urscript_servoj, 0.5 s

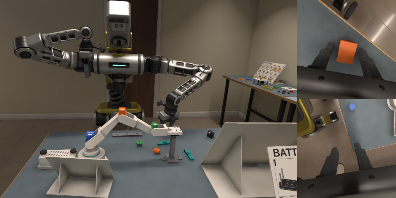R joints 113 49 -65 140 -47 103 13, 208 -161 327, 0 0 -100, 100 -6 0, 35. L joints 76 74 -108 128 -98 71 -102, 246 262 22, -24 -10 -97, -40 91 0, 57. Torso joints 475. Base. Camera 1268 3 513, -95 14 -28, 14 99 4
servoj([1.9664, 0.8636, -1.1314, 2.4442, -0.8209, 1.8057, 0.2235]) # right
rq_move(174) # right
servoj([1.3275, 1.2886, -1.8895, 2.2389, -1.7143, 1.2373, -1.7779]) # left
rq_move(122) # left
set_torso([0.475])
set_base([0.000, 0.000, 0.0000])

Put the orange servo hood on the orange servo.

servoj([1.3536, 1.2990, -1.8661, 2.2497, -1.6787, 1.2709, -1.7754]) # left
rq_move(204) # left
set_base([0.000, 0.000, -0.0001])
